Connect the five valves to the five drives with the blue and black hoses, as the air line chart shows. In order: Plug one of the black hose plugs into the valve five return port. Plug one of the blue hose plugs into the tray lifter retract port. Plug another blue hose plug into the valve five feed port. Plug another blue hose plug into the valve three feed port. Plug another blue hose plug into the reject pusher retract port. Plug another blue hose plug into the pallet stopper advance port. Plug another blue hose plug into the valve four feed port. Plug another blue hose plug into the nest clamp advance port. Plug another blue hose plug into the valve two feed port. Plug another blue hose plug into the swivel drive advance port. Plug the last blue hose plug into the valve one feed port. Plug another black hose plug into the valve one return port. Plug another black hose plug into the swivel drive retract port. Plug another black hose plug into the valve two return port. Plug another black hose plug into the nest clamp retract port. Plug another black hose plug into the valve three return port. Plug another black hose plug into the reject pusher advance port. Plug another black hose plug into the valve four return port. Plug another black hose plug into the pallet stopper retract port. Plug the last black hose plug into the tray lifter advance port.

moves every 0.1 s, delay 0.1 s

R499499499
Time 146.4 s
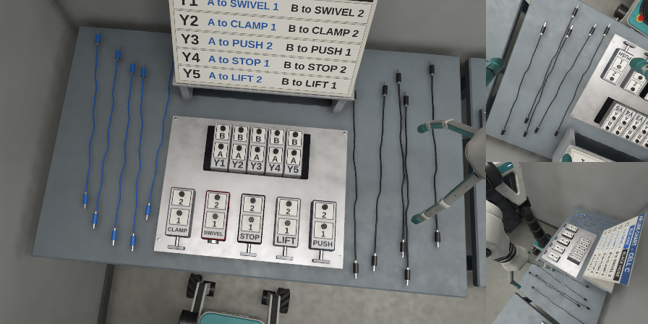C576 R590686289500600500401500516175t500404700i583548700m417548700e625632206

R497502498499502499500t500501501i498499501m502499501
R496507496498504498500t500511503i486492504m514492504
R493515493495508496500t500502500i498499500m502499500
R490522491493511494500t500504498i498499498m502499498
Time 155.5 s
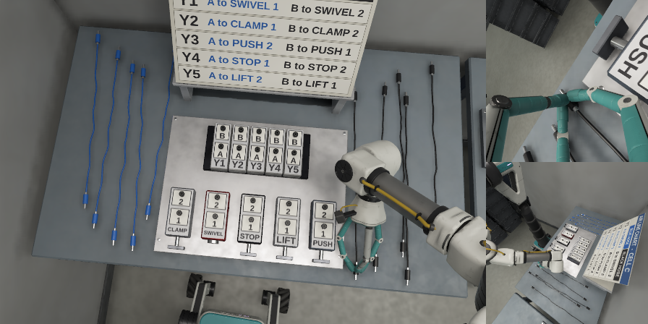C576 R567766250496564423504577564001t500496696i508502698m491498698e597662239

R499499498t500499500i497501499m505503499
R500499497t500493501i503504500m498507500
Rt500490502i507507501m494509501
Rt500492501i508507501m493510501
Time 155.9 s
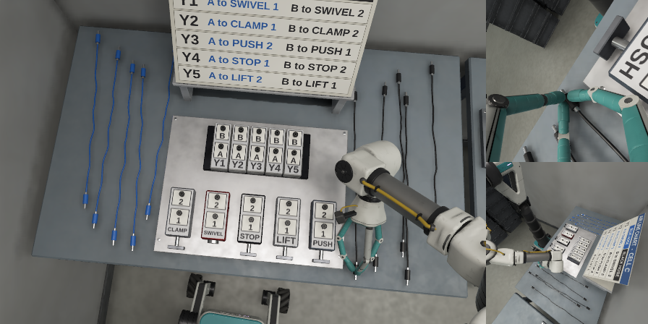C576 R568766249496564423504577564008t500488698i509503698m490502698e598661239

Rt500496501i507506501m494507501
Rm498502500
Ri506505501
Ri506505502
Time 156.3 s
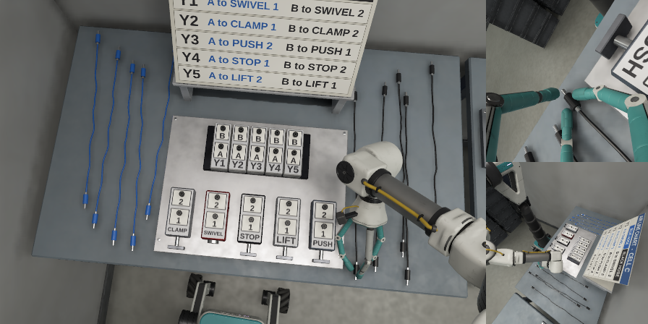C576 R568766249496564423504577564021t500482700i513507699m484509699e598661238

Rm500500501
Ri506506502
Rt500502500i501502501m501500500
R497501499t500507498i494498498m507497497
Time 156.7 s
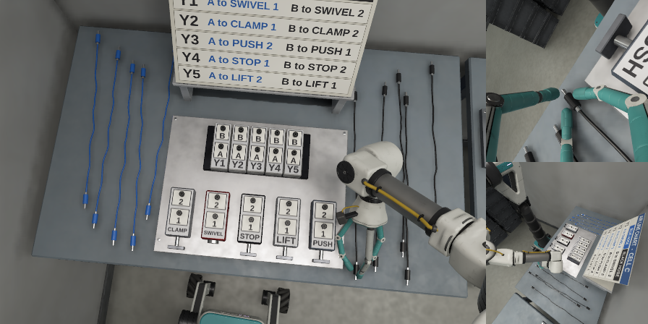C576 R568766249496564424504577564021t500482700i514507699m484509700e598661238

Rt500508498i492496498m508496497
R498501499t500506498i493496498m507496498
Rt500504499i494497498m506497498
R499500499
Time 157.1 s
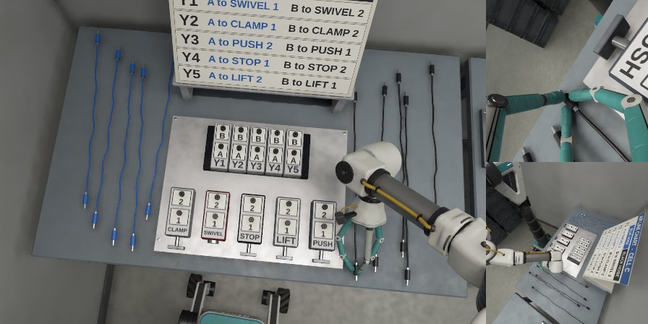C576 R568767249496564424504577564009t500491697i510504698m488506698e598662238

Rt500501500
hold
Rm506498499
hold
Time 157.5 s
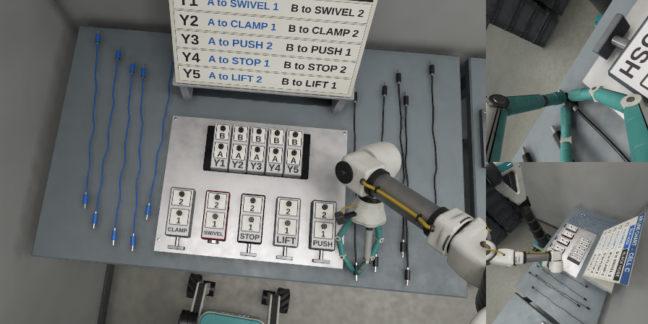C576 R568767249496564424504577564007t500492697i510503698m489505698e598662238

hold
R499497498
R499495498
R499491499
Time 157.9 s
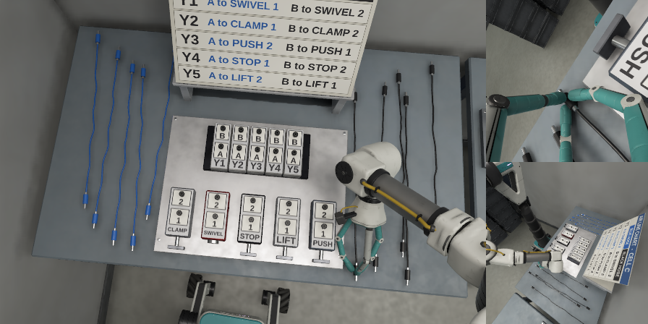C576 R568767249496564423504577564007t500492697i510503698m489505698e598662238

R499488499
R499486499
R499485499
R499484498
